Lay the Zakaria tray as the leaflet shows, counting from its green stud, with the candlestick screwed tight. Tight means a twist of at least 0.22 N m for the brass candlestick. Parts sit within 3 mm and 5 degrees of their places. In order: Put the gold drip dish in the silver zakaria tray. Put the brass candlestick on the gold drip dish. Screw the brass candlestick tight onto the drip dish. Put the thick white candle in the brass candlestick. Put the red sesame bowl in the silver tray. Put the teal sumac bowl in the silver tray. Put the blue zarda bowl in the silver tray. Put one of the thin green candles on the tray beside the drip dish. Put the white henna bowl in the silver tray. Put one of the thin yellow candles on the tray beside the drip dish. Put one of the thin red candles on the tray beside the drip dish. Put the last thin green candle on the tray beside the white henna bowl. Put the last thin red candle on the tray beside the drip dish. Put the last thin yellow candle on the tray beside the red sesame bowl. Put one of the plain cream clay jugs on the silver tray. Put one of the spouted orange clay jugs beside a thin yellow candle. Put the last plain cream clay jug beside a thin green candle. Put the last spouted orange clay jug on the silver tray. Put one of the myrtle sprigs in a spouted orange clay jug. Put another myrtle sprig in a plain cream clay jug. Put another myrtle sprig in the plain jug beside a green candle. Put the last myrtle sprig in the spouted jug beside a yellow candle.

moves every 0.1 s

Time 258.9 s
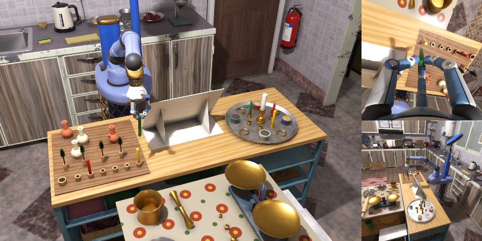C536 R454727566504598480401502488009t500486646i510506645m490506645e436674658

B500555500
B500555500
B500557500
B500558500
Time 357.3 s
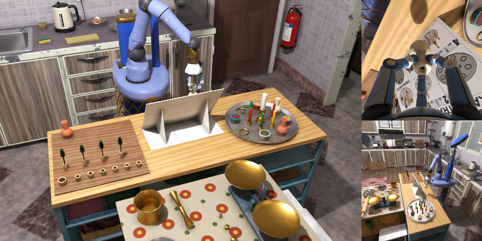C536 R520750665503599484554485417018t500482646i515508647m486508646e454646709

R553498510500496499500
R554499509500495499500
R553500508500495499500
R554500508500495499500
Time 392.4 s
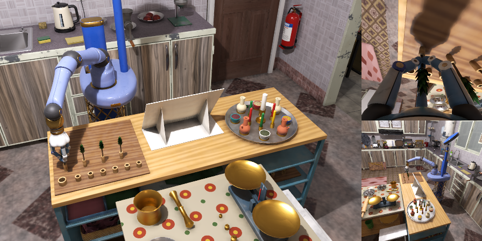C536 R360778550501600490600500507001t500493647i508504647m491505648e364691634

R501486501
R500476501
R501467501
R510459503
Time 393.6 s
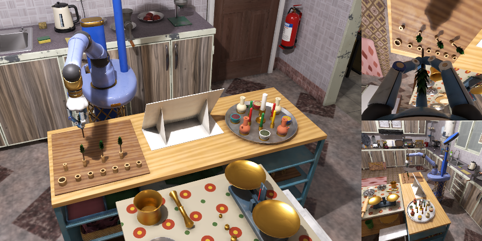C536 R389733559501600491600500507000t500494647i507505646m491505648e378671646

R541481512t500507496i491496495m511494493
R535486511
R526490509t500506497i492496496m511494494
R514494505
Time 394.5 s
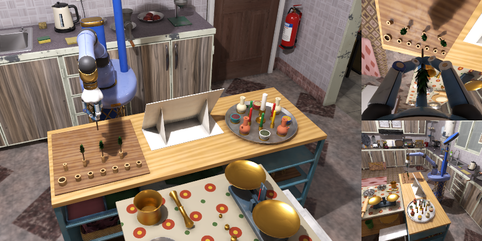C536 R403727563501600492600500507001t500494647i507505647m491505648e385668648

B500508500
B500514500
B500520500
Ri491496495m512494493 B500525500
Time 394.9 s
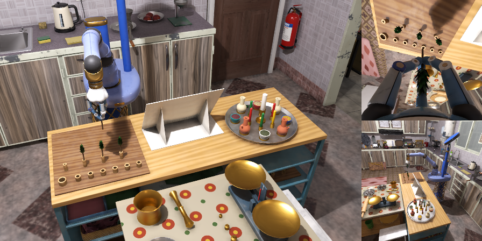C536 R409727565501600492600500507001t500494647i507505647m491505648e390668650

B500531500
B500536500
B500540500
B500544500
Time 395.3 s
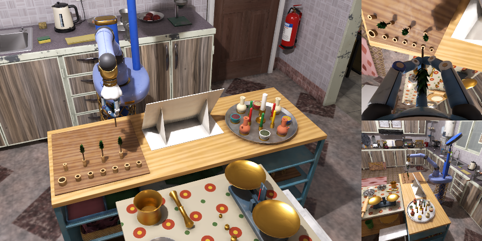C536 R425727570501600492600500507001t500494647i507505647m491505647e404668654

B500549499
B500552499
B500554500
B500557500
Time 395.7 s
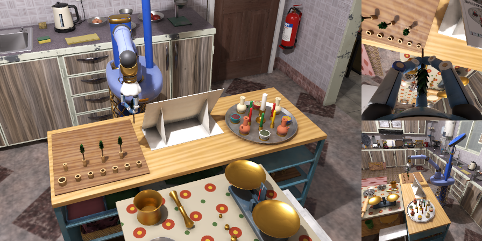C536 R446727578501600492600500507001t500494647i507505647m491505647e425668661

B500558500
B500558500
B500559499
B500557499
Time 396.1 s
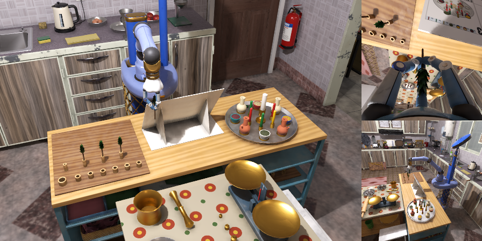C536 R470727586501600492600500507001t500494647i507505647m491505647e449668669

B500556500
B500555500
B500552500
B500550500
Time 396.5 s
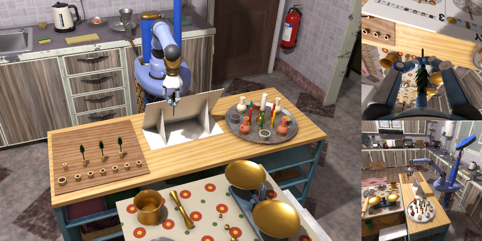C536 R492727593501600492600500507001t500494647i507505647m491505647e472668677

Rt499505497i491497495m513494493 B500546500
B500542499
B500537500
B499533500
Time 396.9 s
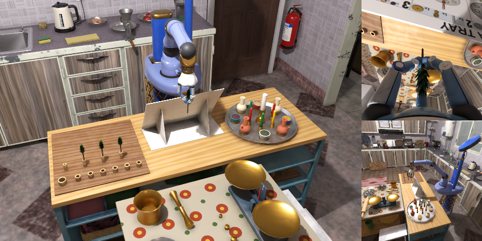C536 R508727598501600492600500507001t500494647i507505646m491505647e489668683

B499527500
B500522500
B501516500
B500510500
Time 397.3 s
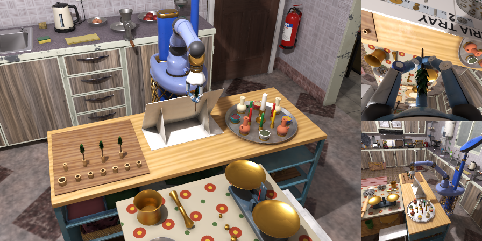C536 R517727601500600492600500507001t500494647i507505646m491505647e498668686

hold
hold
hold
hold
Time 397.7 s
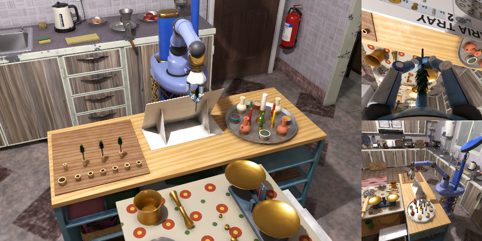C536 R517727601501600492600500507001t500494647i507505646m491505647e499668686

hold
hold
hold
R506501502
R514501505
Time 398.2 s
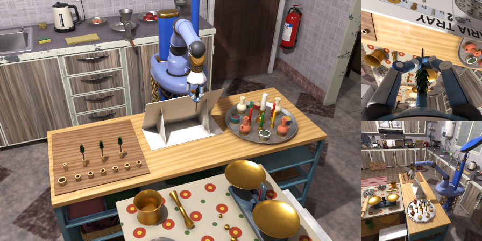C536 R518727602501600492600500507001t500494647i507505646m491505647e500668686

R524502508
R531503511
R539505514501500500500
R545505515
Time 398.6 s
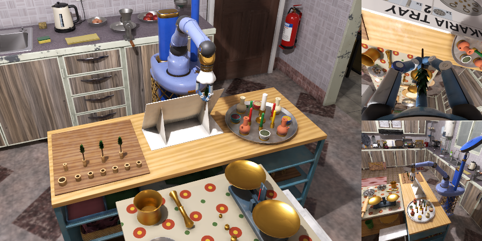C536 R531729606500600492600500507001t500494647i507505646m491505647e505667688

R547506515
R547506516
R546509516
R545512516501500499500
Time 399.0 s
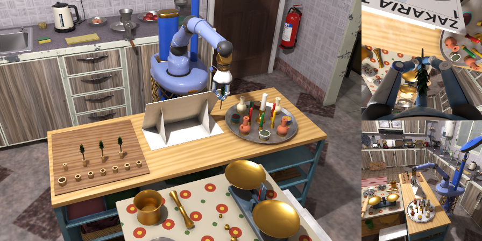C536 R552732613500600493600500507001t500494647i507505646m491505647e514668690

R544515515
R543516515501500500500
R543518515
R542519514
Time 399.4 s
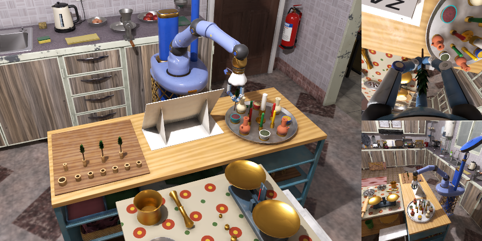C536 R571739619500600495600500507001t500494647i507505646m491505647e524672690

R540521513
R536522512500499499500
R525521508
R513520505
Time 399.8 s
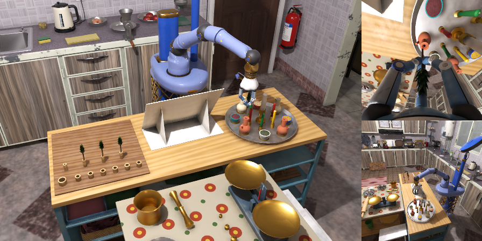C536 R586749624500600495600500507001t500494647i507505646m491505647e532678689

R504514502
R501506501
R500502500
hold
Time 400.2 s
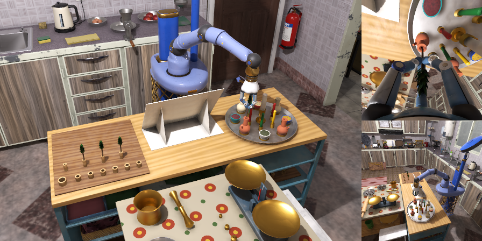C536 R587753625501600495600500507001t500494647i507505646m491505647e533679689

hold
hold
hold
R498500500
R497501501499500499500
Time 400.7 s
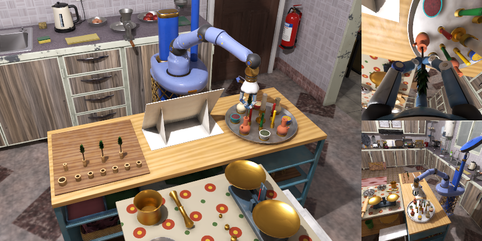C536 R587753625501600494600499507001t500494647i507505646m491505647e533679689

R496502502498500498500
R498501501
R499502500
R500504499
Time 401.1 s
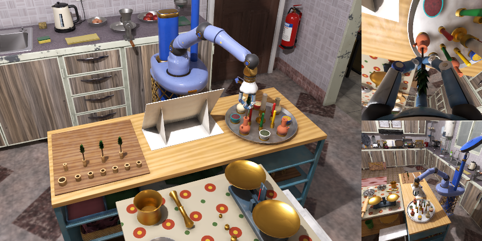C536 R586754625503600493600498507001t500494647i507505646m491505647e531676690

R500505500
R500505500
R500505500
R500505500
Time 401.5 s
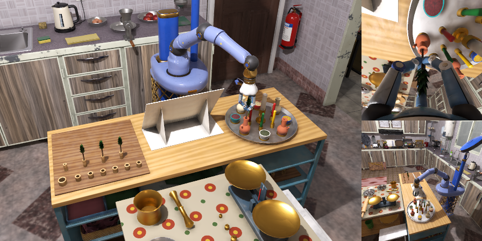C536 R586756625503600493600498507001t500494647i507505646m491505647e531677689

R499505500
R499505501
R500505500
R500505500
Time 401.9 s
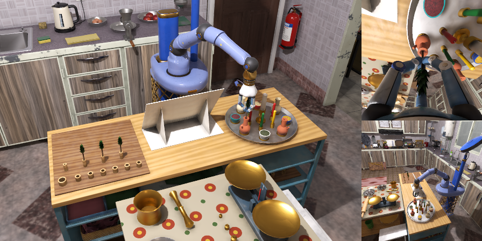C536 R586759625503600493600498507001t500494647i507505646m491505647e531677689

R500505500
R500505500
R500505500
R500505500
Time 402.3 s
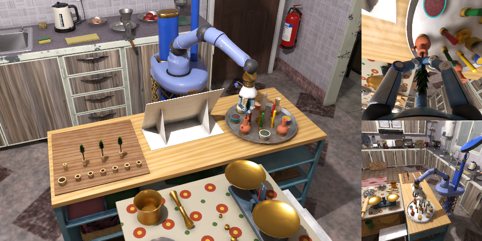C536 R586761625503600493600498507001t500494647i507505646m491505647e532678689

R500504500
R500505500
R500505500
R500505500
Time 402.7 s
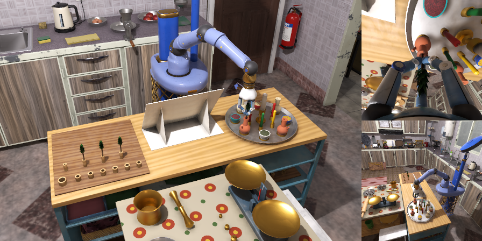C536 R586763625503600493600498507001t500494647i507505646m491505647e532679688

R499505501
R499505501
R500505500
R500505500
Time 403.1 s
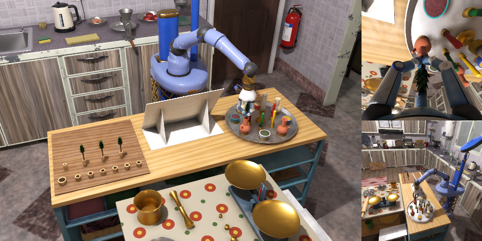C536 R586765625503600493600498507001t500494647i507505646m491505647e532679688

R500505500
R500499500t499506498i489496494m515493492
Rt499506498
Rt499506497
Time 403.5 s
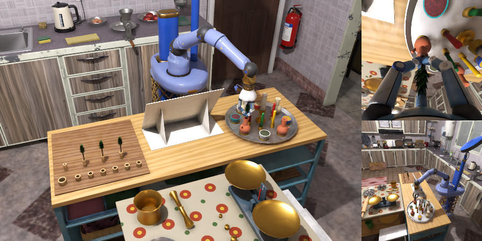C536 R586765625503600493600498507000t500494647i507505646m491505648e532679688

Rt499506497m515494491
R500500500
hold
Rt500503499i494498497m509496496
Rt500501500i499500500m501500500
Rt500499500i501500500m499500500
Rt500498500i501501500m499501500
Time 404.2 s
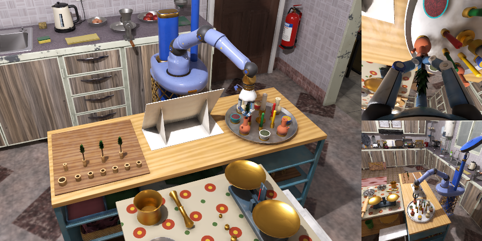C536 R586765625503600493600498507003t500493648i508505647m489506648e532679688

Rt500498499i502501499m499501499
Rt500497499m498501499
Rt500491500i507504500m494504499
Rt500486500i511506500m491506499
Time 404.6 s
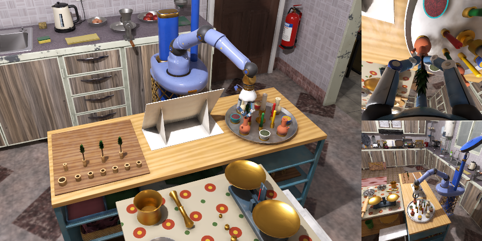C536 R586765625503600493600498507013t500487647i512508646m486508647e532680688

Rt500483500i515508501m487508500
Rt500483500i517509501m486508500
Rt500487500
Ri506503500
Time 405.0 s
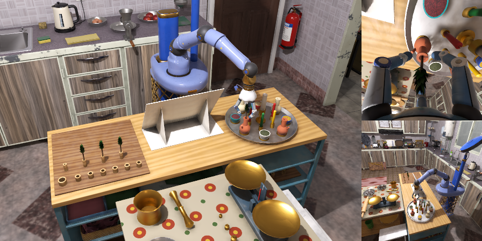C536 R586765625503600493600498507049t500467647i529517647m472516647e532680688

hold
hold
R500497500
R500491500
R500482500
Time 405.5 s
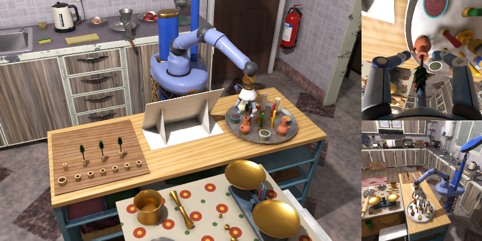C536 R586764625503600493600498507052t500466647i529517647m471517647e532679688

R500472500
R498463500
R495456499
R488454496
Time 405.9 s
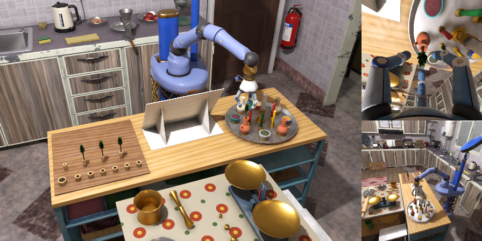C536 R585749625503600493600498507052t500466647i529517647m471517647e530675691

R476458493
R467462490
R463466488
R461469487
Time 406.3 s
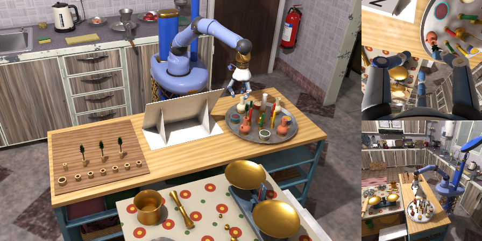C536 R572732621503600493600497508052t500466647i529517647m471517647e523669692

R458475487499500501500
R455480486
R456485486
R460489487
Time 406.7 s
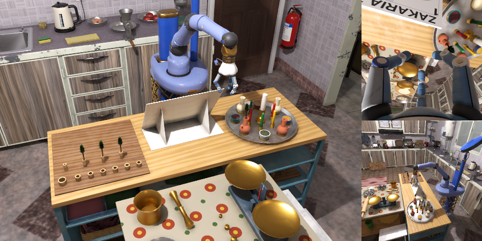C536 R554722615503600491600498508052t500466647i529517647m471517647e514665692

R467492490
R478494493500501500500
R491497497
hold
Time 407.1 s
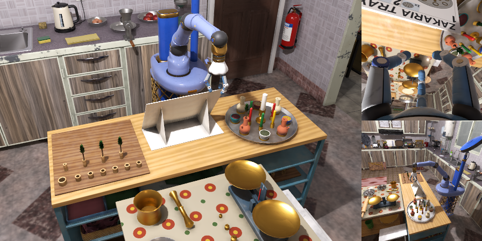C536 R544720612503600492600498507052t500466647i529517647m471517647e510664692

R500500500
hold
B500499500
B500494500
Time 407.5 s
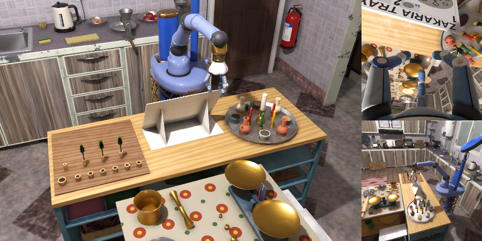C536 R544720612503600492600498507052t500466647i529517647m471517647e510664692

B500486500
B500479500
B500472501
B500465501
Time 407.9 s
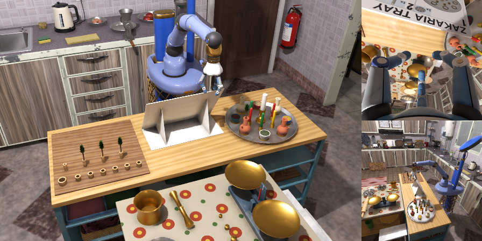C536 R536720609502600492600498507052t500466647i529517647m471517647e502664689

B500459501
B500453501
B500449501
B500444501
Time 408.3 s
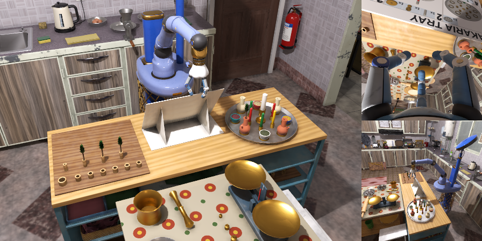C536 R517720603502600492600498507052t500466647i529517647m471517647e483664683

B500443500
B500441501
B500438501
B500439501
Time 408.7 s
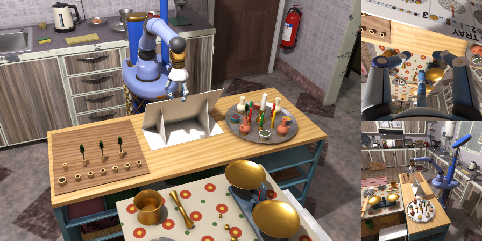C536 R493720595503600492600498507052t500466647i529517647m471517647e459664675

B500441501
B500442501
B500445501
B500449501
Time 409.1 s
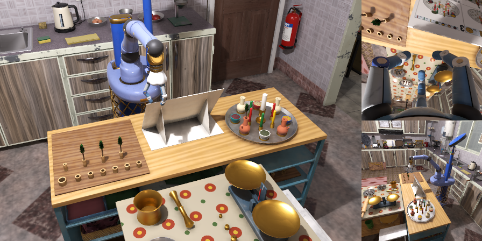C536 R470720587503600492600498508052t500466647i529517647m471517647e435664667

B500453501
B500459500
B500465500
B500472500
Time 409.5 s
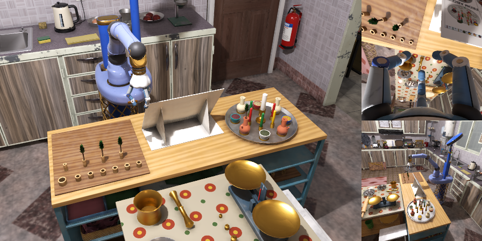C536 R453720581503600492600498508052t500466647i529517647m471517647e418664661

B500479501
B500486500
hold
hold
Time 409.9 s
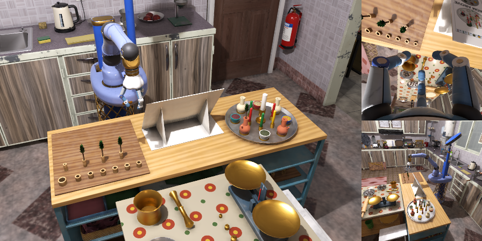C536 R447720579503600492600498508052t500466647i529517647m471517647e412664659

hold
hold
hold
hold
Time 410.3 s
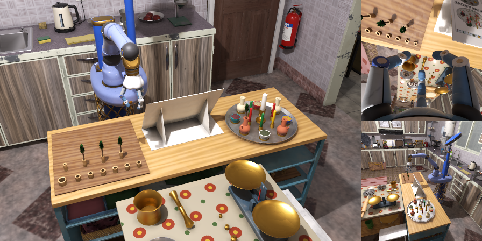C536 R447720579503600492600498508052t500466647i529517647m471517647e412664659

R491501497
R481503493
R470505490
R463507487
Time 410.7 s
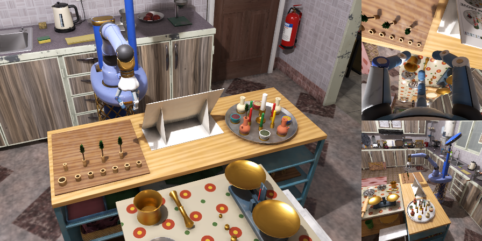C536 R440721577503600492600498508052t500466647i529517647m471517647e409664658

R457509485
R454510484
R454511484
R454513484499500500500
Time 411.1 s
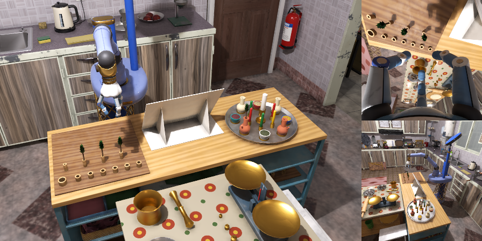C536 R420726570503600492600498508052t500466647i529517647m471517647e401666655

R454514484
R455515484
R456517484
R456521484499501501500
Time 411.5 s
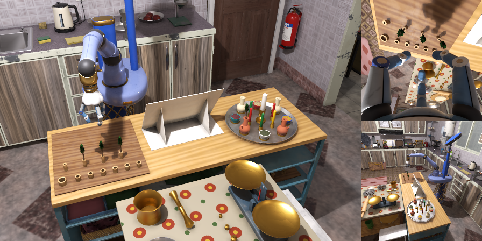C536 R400732563503600491600498508052t500466647i529517647m471517647e393672650

R460526486
R466533488
R475540491
R482545493499500500500
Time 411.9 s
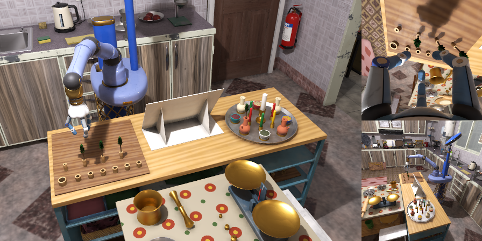C536 R385747558503600491600498507052t500466647i529517647m471517647e386679646

R488548496
R492547498
R496542499
R498533499
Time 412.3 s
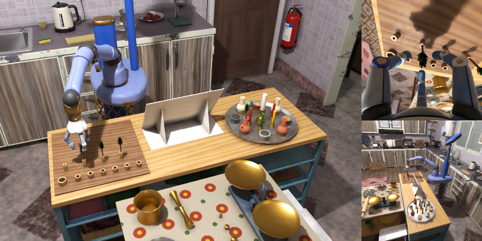C536 R382767557503599490600498507052t500466647i529517647m471517647e383685642

R499522500
R500513500
hold
hold
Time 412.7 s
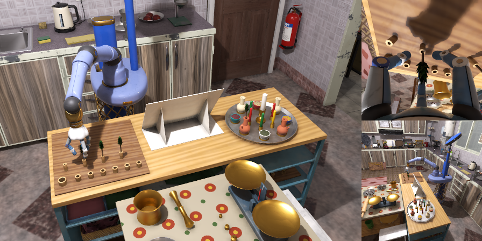C536 R381774557503599490600498507052t500466647i529517647m471517647e383687641

R500499500
R500500500
hold
hold
R500505501t500504500i497499500m503498500
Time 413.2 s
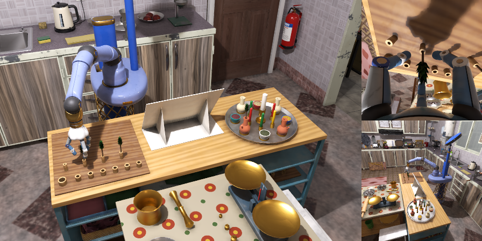C536 R381774557503599490600498507052t500466647i529517647m471517647e383687641

R501511502t500509500i492496500m508496500
R500511502t500513500i489494500m511494500
R500506501t500511500i490494500m510494500
R500503501t500504498i495497498m505497498
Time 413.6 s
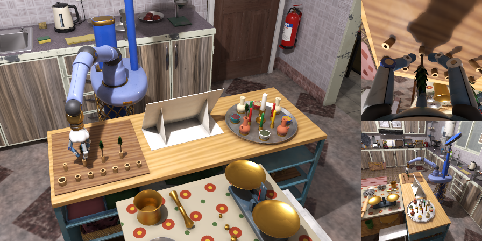C536 R381778557503599490600498507027t500479647i519511647m481511647e383688641

Rt500502500i498499500m502499500
Rt500502499i498499499m503499499
Rt500506499i494496498m506496498
Rt500502500i499499500m502499500
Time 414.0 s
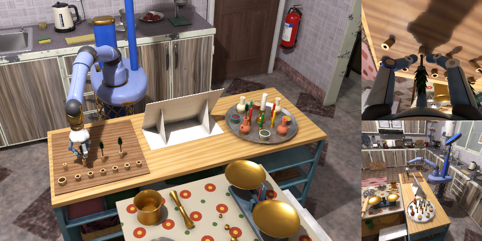C536 R382778558503599490600498507019t500482646i515509645m485508645e383688641

Rt500503501i497498501m503498501
Rt500503501
Ri497498501m503498501
Rt500505500i496498500m505497500
